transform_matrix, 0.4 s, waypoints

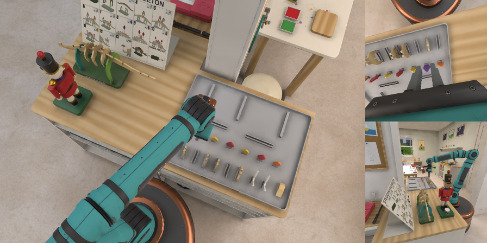R 437 -112 160, 1 1 -100, 0 100 1, 22. Base. Camera 135 -189 1146, 32 13 -94, 39 -92 1
matrix: -1.000 0.000 0.007 0.437 0.000 1.000 0.013 -0.112 -0.007 0.013 -1.000 0.160; gripper: 0.022
base: 0.000 0.000 0.000

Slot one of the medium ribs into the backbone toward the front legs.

matrix: -1.000 -0.001 0.004 0.403 -0.001 1.000 0.003 -0.185 -0.004 0.003 -1.000 0.126
